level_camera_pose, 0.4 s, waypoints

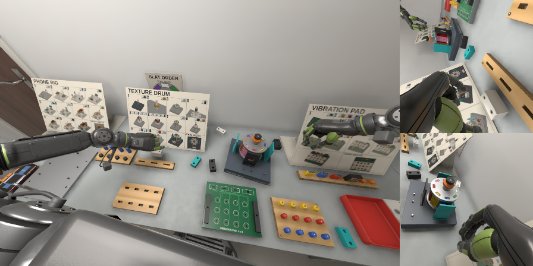R 428 415 307, -7 100 -5, -62 0 78, 9, tips 16 35 125, 23 59 126, 6 58 125, -10 40 66, -21 39 60. L -223 525 380, 10 80 59, -99 0 17, 49, tips 15 -3 124, 15 -91 126, 6 -43 74, -10 -40 66, -21 -39 60. Base. Camera 609, 0 75 66, 100 0 0
R607604327493600495438500578009t500500500i500500500m500500500r500500500l500500500 L444631345510580559401500517049t500500500i500500500m500500500r500500500l500500500 B500500500

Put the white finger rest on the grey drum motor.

L444645345510580559401500517050t500501500r500500499l501500499
